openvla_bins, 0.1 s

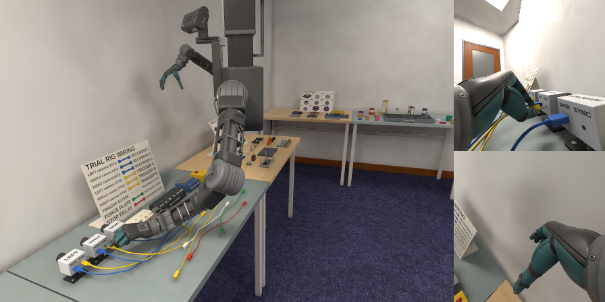R -323 -373 1629, 4 95 30, -100 3 4, 96, tips 15 -12 123, 21 106 124, 4 106 125, -13 107 122. L -411 340 1004, -78 63 -3, 31 43 85, 3, tips 16 -30 125, 17 -51 125, 7 -45 63, -10 -42 56. Base. Camera 681, -4 -95 -30

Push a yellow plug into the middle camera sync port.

128 128 128 128 128 128 255 128 128 128 128 128 128 128 128 128 128 128 128 126 127 129 128 128 128 0 128 128 128 128 128 128 128 128 128 128 128 128 128 128 128
